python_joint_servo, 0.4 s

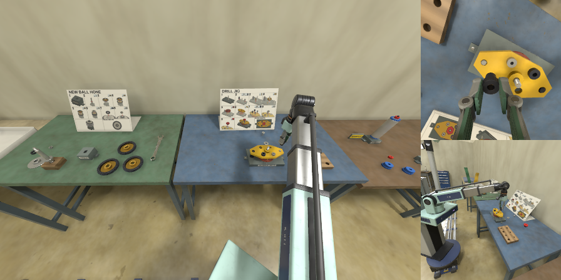R joints -16 105 120 120 0 -105 -48, 699 188 167, 0 0 -100, -90 44 0, 22. Torso joints 574. Base. Camera 22 216 716, 58 40 -71, 56 -83 0
arm.servo_j([-0.283, 1.831, 0.120, 0.120, -0.004, -1.835, -0.837])
arm.gripper.move(0.022)
torso.move(0.574)
base.move(0.000, 0.000, 0.000)

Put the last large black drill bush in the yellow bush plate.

arm.servo_j([-0.408, 1.818, 0.122, 0.122, 0.006, -1.816, -0.753])
arm.gripper.move(0.000)
